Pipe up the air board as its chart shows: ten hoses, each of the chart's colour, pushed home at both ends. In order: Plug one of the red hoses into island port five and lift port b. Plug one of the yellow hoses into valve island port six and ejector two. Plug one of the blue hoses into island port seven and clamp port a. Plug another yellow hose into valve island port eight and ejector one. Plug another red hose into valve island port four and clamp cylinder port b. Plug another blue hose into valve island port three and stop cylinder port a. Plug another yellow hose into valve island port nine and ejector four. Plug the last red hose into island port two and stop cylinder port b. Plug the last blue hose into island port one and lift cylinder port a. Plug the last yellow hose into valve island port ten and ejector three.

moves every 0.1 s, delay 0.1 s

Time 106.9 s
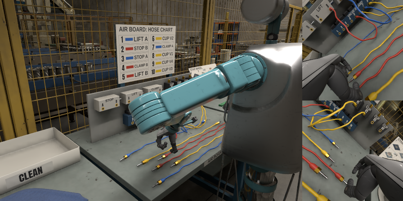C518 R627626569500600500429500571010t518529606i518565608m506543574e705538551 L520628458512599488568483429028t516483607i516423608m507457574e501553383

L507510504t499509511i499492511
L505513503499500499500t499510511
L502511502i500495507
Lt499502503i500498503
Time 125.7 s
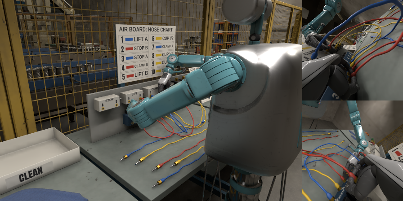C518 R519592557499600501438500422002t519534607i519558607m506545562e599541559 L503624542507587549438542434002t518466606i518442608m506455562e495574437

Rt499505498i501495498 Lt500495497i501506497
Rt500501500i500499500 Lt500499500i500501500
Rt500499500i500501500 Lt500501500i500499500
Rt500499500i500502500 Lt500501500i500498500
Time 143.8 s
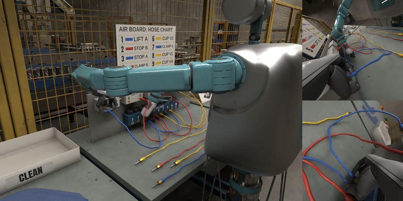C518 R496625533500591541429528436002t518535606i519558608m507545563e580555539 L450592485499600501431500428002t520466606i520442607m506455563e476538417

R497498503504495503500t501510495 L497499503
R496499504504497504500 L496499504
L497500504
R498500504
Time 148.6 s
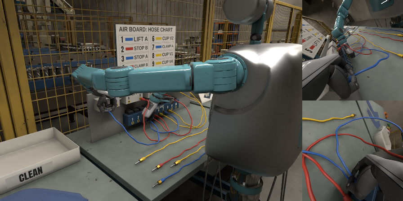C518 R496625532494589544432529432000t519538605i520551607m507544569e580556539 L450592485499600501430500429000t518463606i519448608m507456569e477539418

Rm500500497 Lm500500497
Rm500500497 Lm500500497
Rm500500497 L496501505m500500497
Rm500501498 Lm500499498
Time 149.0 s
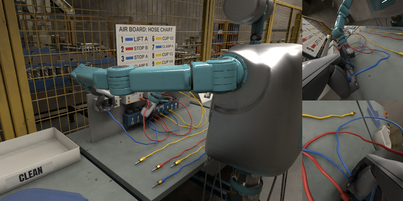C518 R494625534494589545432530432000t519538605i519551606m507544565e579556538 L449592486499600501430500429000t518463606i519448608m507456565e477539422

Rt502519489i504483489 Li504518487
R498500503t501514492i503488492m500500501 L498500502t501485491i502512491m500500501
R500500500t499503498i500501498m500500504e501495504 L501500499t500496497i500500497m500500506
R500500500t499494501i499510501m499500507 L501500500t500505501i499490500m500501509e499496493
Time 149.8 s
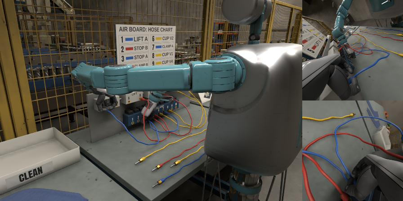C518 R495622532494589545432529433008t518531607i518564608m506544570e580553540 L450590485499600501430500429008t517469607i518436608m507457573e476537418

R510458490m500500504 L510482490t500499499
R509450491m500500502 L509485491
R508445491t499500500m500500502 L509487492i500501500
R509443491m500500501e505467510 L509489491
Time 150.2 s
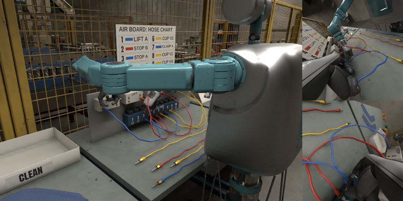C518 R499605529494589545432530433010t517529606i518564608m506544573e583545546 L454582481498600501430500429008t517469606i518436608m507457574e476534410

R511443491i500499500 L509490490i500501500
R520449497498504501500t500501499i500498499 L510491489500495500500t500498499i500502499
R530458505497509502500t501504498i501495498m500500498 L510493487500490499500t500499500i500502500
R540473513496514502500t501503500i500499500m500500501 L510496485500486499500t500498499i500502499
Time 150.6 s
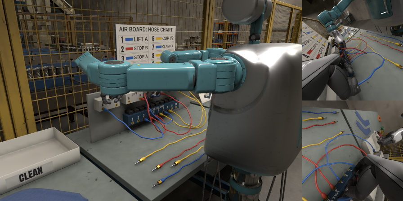C518 R506582526494589544429528435009t517530606i518563607m506544574e587533551 L458578477498600501433500425006t517468606i518438607m507457574e476532402

R546488518495517503500t501504499i501497499m500500499 L510498485500483499500t500500501i500501501e505495467
R548498521495518503500t500499501i499500501m500500502 L509500486500481499500t500499500i500501500
R549501522495518503500t500501500i500498500m500500501e550499521 L509501486500481500500t501496498i501504498m500500498
R549502522495518503500t501504498i501495498m500500498 L509502486500481500500t501500500i500501500m500500501
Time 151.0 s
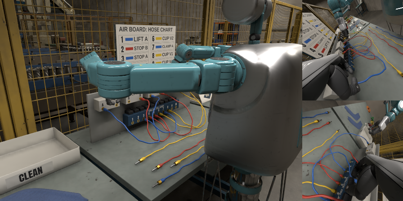C518 R525577534500592540415520452004t518533605i518560607m506544574e604530562 L462578471499600501454500411005t517467606i518439608m507457574e478531388

R549502522495518503500t500502501i500499501m500500501 L509501486501481499500t501497499i501504499m500500499
R549502522495518503500t500502500i500498500m500500499 L508500486501481499500t500501501i500500501m499500502
R548502522495518503500t499499502i499501502m500500502 L508500486500481500500t499499500i500501500m499500500
R548502522495518503500t499500500i500499500m500500501 L508501486500481500500t500495498i501504498m500500498
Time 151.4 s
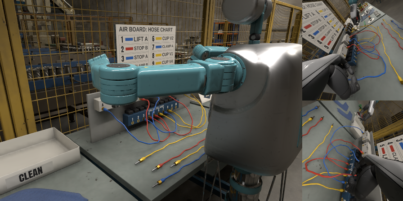C518 R546578543504595532404512475001t518535606i518558607m506543574e628531569 L465578465499600501481501402001t518465605i519442607m506457574e483531376

R548501522496518503500t500503498i501496498m500500498 L508501486500481499500t500500501i500499501m500500501
R549501522496518503500t501500500i500499500m499500500 L508501486500481499500t500498499i500502499m500499500
R549501522495518503500t501503499i501497499m500500499 L509502485500481499500t499502502i499500502m500500502
R548501522495518503500t500500501i500501501m500500502 L509502486500481500500t499500500i500501500
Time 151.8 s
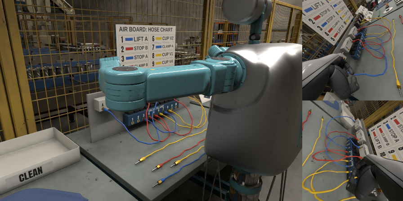C518 R569578554506597523400505504000t518536605i519556607m506543573e659533565 L470579458499600501512501401000t518463605i519443607m506456574e489531364

R548501521495518503500t500501500i500499500m500500501 L508501486500481500500t501496498i501504498m500500498
R548502521496517503500t500504498i500496498m500500498 L508501486500481499500t500501500i500501500m500499500
R546502520496516503500t500503501i500498501m500501500 L508501487500482499500t501497499i501504499m500500499
R538501517496514502500t499503501i500496501m500500501 L506500489499485500500t499501502i499499502m500500502
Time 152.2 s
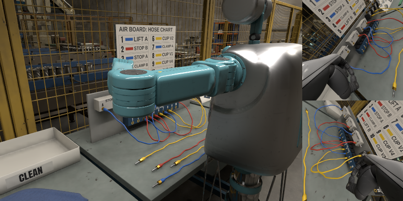C518 R587579561506599516403502526000t518538605i519554606m506543573e677532557 L473579453500600501536501407000t518462605i519445607m506456573e493532359

R528500513497511501500t499502502m500500502 L504500492499489500500t500497502i500504501m500500501
R515500508t500503501 L502501496500494500500
R506500503500502500500t501502499i501497499 Lt500496500
Rt502508495i502492495m500500498 Lt500498499i500502499
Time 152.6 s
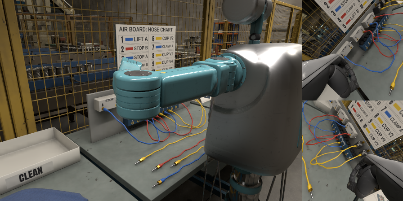C518 R597579566506599512408501538000t518541607i519553609m506543574e689531547 L474579450499600500548501412000t518460607i519448608m506457574e496532356

Rt502514490i503485490m500500497 L500500500t501490494i502509494m500500498
Rt503519487i503482486 Lt502484489i503515489m500500497
Rm500500497 Lt503481487i504518487m500500497 B497498500
Rm500500497 Li504517488m500500497 B487494500
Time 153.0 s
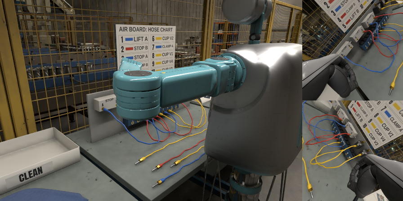C518 R597579566506599512408501538000t517542606i520551607m506543571e690531547 L475579450499600500548501412000t518459606i520449607m506457572e496532356

R501500500m500500497 Lm500500497 B476489500
Rm500500497 L504498498500500500500t503481487i504517487m500500497 B472488500
Rm500500497 Lm500500497 B480492500
Rm500500497 Lm500500497
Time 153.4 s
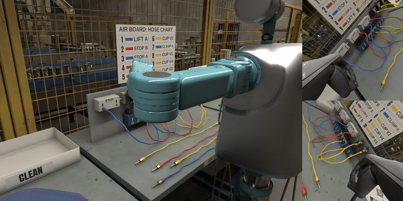C518 R608579562506599512408501538000t517542606i520551608m506543568e698531544 L486579446499600500548501412000t517459606i519449607m507456568e505532353

Rm500500497 Lm500500497
Rm500500497 L496502502m500500497
Rm500501498 Lm500500497
Rm500501498 Lm500499498
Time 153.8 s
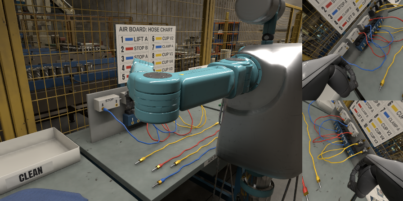C518 R608579562506599512408501538000t517542606i520551608m506544564e700531543 L485579446500600500548500412000t517459606i519449607m507456564e506532352

Rm500501499
Rm500501499 Lm500499499
hold
hold
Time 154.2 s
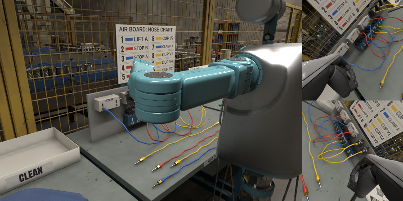C518 R607579562506599512408501538000t517542606i520551608m506545563e700531543 L485579446500600500548500412000t517459606i519449607m507455563e506532352

R500514499499504501500 L501513500500496500500
R500529499498508502500 L500529501500491500500
R500542498497512503500 L501543501500487500500
R500550497496515503500 L502550501500484500500
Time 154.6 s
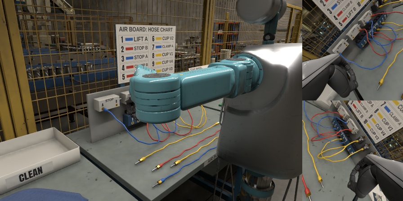C518 R608590561505600509412500548000t517542606i520551608m506545563e699532543 L485590446500600500558500418000t517459606i519449607m507455563e505533354

R500555496496516504500 L503554501500482500500
R500556497496516504500 L502555501500482500500
R500553496496515503500t503513492i502488491m500499503 L502553501500484500500t503486490i503511491m500500502
R499549496497512503500t502505497i501497497m500498507 L503549502501487501500t501495496i501503497m500501507
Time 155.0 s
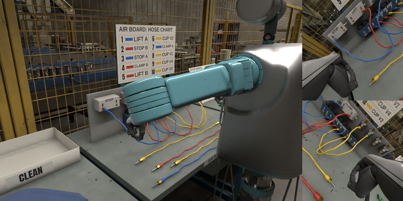C518 R608613559501600501425500566000t517542606i520551608m506545563e693537549 L486613447500600499576499435000t517459606i519449607m507455563e499538362

R497541496499507502500t501493501i499509500m500499507 L504540504501493501500t500507500i499492500m500500507
R496530496t501487501i498514500m500500506 L504530505t500512502i498486501m500501509e492511518
R497516497500501500500m500500506 L502517503500499500500
Lt500508502
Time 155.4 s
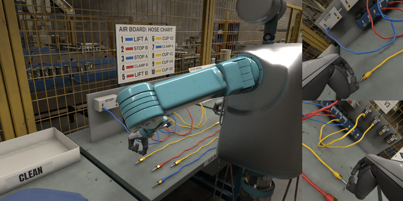C518 R606626558500600500430500571003t518534606i519560607m506544570e688542552 L488626448500600500580500440003t517466607i518440608m507456571e496543368

Lt500503499
hold
hold
hold
hold
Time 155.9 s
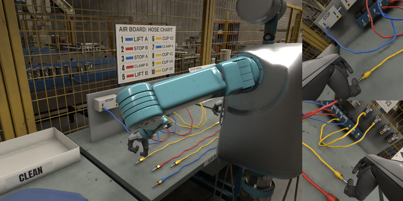C518 R606626558500600500430500571010t518529606i518565608m506543574e687543552 L487626448500600500580500441010t517471606i517435608m507457574e495544369

L499500500
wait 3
R494509495 L504508506500502500500
R488517490500501500500 L509517512500503500500
R486521488500502500500e478516510 L510521513499504500500
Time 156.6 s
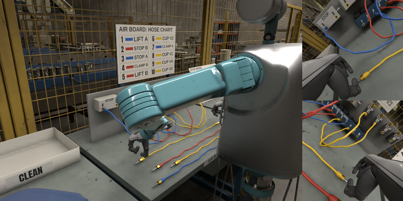C518 R604630556500600500430500572010t518529606i518565608m506543574e684546554 L489630451500600500579500439010t517471606i517435608m507457574e494546373

R488521490 L509520512499503500500
R492518493 L506518508500502500500
R497516496 L503516504
R499509499 L501510501
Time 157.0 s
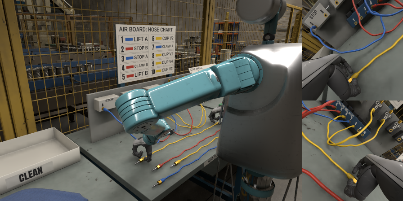C518 R600637553500600500431500573010t518529606i518565608m506543574e677551556 L492637454500600500577500436010t517471606i517435608m507457574e493551378

hold
hold
Rt500503500i500498501 Lt500497500i500502500
Rt500505500i500496501 Lt500495500i500505500
hold
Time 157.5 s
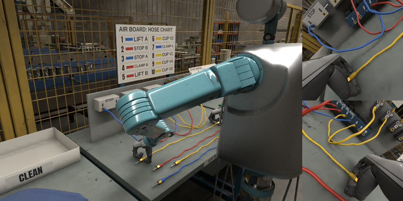C518 R600638553500600500431500573007t518531606i518563608m506543574e677552556 L491638454500600500577500436007t517469606i518437607m507457574e493551379

R500502499i500495500 Li500504501
Rt500498500i500499500 Lt500502500i500500501
Rt500500499i500498499m500500499 Lt500500499i500502499m500500499
Rt500501499i500498499m500500497 Lt501499498m500500497
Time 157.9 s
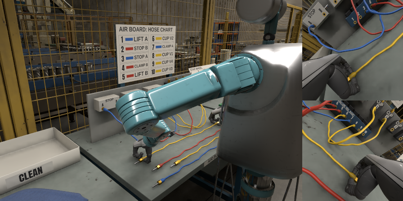C518 R600638553500600500431499573005t518532606i518561608m506543574e677552556 L491638455500600500577500436005t517468607i518439608m507457574e493551379

Rt500503499i500497499 Lt501496498i501503498
R501497499t501507497i501493497m500500497 L501496499t501492497i501507497m500500497
R501489499t502513493i503487493m500500497 L501488500t501486494i502513494m500500497
R498476500500497500500t502518490i503484490m500500497 L501476502500503501500t502482491i503516491m500500497
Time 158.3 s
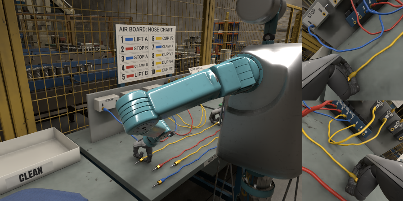C518 R600637552500600500431500573003t518533606i518559607m507543571e677552556 L492637454500600500577500436003t518467605i518441607m507457570e493551378

R497464500500494500500i503485491m500500497 L502465503499506501500t502482490m500500497
R495454500500490500500t502518490i501485492m500500497 L502455504498509502500t502481489i503516491m500500497
R494448499500488500500m500500497 L503448506498512503500m500500497e501477488
R493445499500487500500t502518490m500500497 L504444506498514503500m500500497e502475488
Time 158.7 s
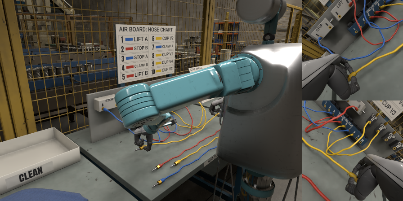C518 R598618552500600500422500563001t518535605i519558606m507543567e684542554 L493618456496600498568501427001t518465606i519442607m507456566e494542373

R493444499500486500500i503484491m500500497 L504443506498514503500i502517490
R493443499500485500500 L504443507498513503500
R493443499500485500500 L504444508497514503500m500499499
R492447501500485499500m500501499 L506447511497515503500
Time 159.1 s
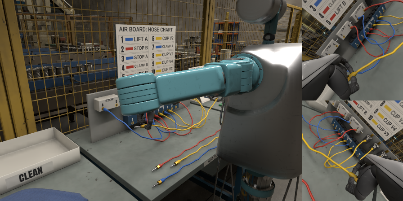C518 R596597552499600501412499548001t518535606i519558607m507543564e688536552 L494597458492600496554501416000t517464606i520441607m507456564e495536369

R490454504500483499500 L508453517497517504500
R488464508500481500500 L510464524497518504500
R486477511499480500500 L512477530497519504500e488486530
R485488513499480500500e485496510 L514489535497519505500
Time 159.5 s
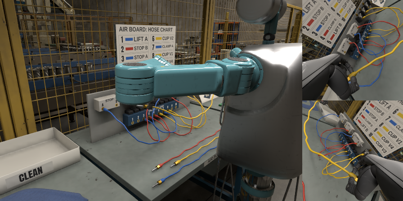C518 R591578555500600501402500520001t518535606i519558607m507544563e687533553 L498578468484599495528500404001t517464606i520441607m507456563e491528377

R485496515500480500500 L514497537497519505500
R485500516501481501500 L515501538497519504500
R485503516500481500500 L516502538497519504500
R485501516500480500500 L515501539497519504500
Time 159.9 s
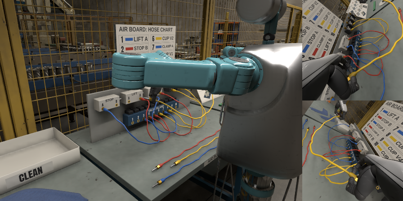C518 R584577561499600501400499492001t517535606i519558607m507544563e679532558 L504577484476597496500496400001t517464606i520441607m507456563e487525395

R485501516501480500500 L515502539498518504500
R485501516501481500500 L515502538498518505500
R485501516501481500500 L515501538498519505500
R485501516501480500500 L515501538497519504500
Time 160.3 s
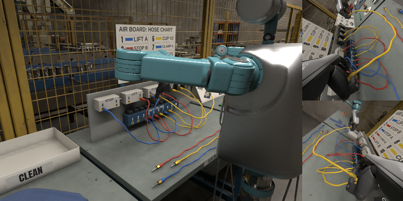C518 R577578568499600501407500464001t518535606i519558607m507544563e668533562 L510578501468595499474490404001t517464606i520441607m507456563e487524413

R485501516501480500500 L515502538497519504500
R485501516501481500500 L515502538498519504500e511497539
R485501516501482500500 L515501537498518505500
R487501514501484500500 L513500532498516504500
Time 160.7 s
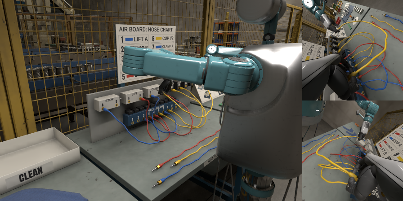C518 R571578575499600501421500439001t518535606i519558607m507544563e654534565 L516579517463593504450484415001t517464606i520441607m507456563e492523430

R490501511500487500500 L510501525499513503500
R493500506500491500500e481497501 L506501516500509502500
L503500507500504501500
Rt504517490m500501500
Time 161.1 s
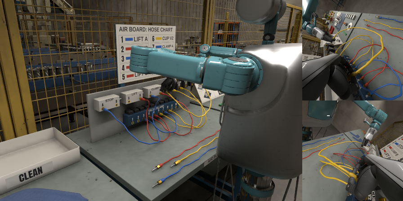C518 R568578578498600501430499429001t517535605i519558607m507544563e646534565 L518579525461592508439481423001t517464605i520441607m507456563e495524437

hold
hold
hold
B502495500
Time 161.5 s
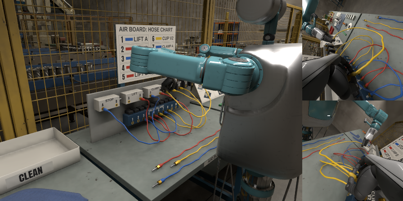C518 R568578578498600501430500429001t519535606i519558607m507545563e646534565 L518579525461592508439481423001t517464605i520441607m507456563e495524438

B505483500
R501501502 B509468500
B513456500
B515450500
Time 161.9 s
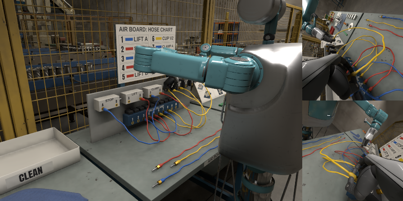C518 R574578589498600502430500429001t519535606i519558607m507545563e652534577 L524579536461592508439481423001t517464605i520441607m507456563e501524449

B515449500
B513454501
B511464501
B507477500
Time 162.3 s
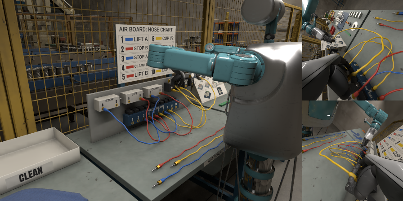C518 R584578609498600501430499429001t519535606i519558607m507545563e662534595 L535579556461592508439480423001t517464605i520441607m507456563e511524468

hold
hold
hold
R500500500
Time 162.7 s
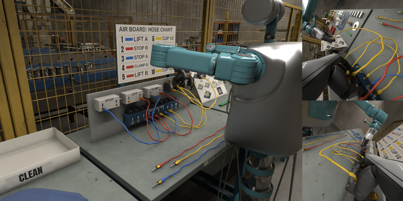C518 R585578610498600501430500429001t519535606i519558607m507545563e663534598 L535579557461592508439481423001t517464605i520441607m507456563e512524470

hold
hold
hold
hold
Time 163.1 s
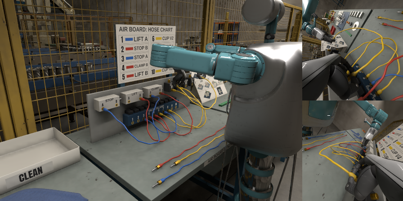C518 R585578610498600501430500429001t519535606i519558607m507545563e663534597 L535579557461592508439481423001t517464605i520441607m507456563e512524470

hold
hold
R500501500 L500513500
R499502501 L500527500
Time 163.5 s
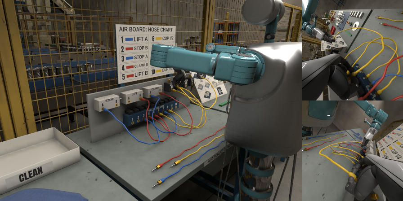C518 R585578610498600501430500429001t519535606i519558607m507545563e663534597 L535579557461592508439481423001t517464605i520441607m507456563e512524470

R498503502 L500541501
R498504502 L499549501
R498505502 L500554500e502527503
R498504502 L501554501e504526504
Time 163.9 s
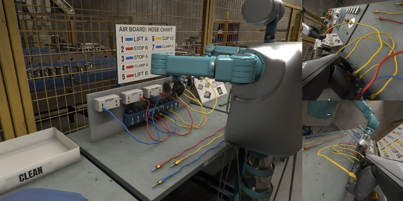C518 R584580611498600501430500429001t519535606i519558607m507545563e662535597 L535601557461592508439481423001t517464605i520441607m507456563e512536471

R498505502 L503551505e508527509
R498507502 L508546510e512526513
R499508502 L517532519
R499509502 L523519528
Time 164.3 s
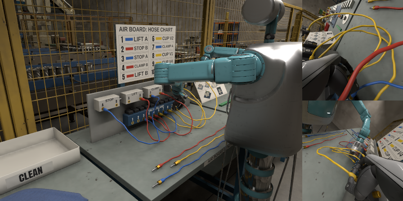C518 R583582611498600501430500429001t519535606i519558607m507545563e661536597 L538618560461592507439480423001t517464605i520441607m507456563e516544475

R498513502 L517515532
R498517502 L506518530
R498521502 L499522521
R499522501 L497521511
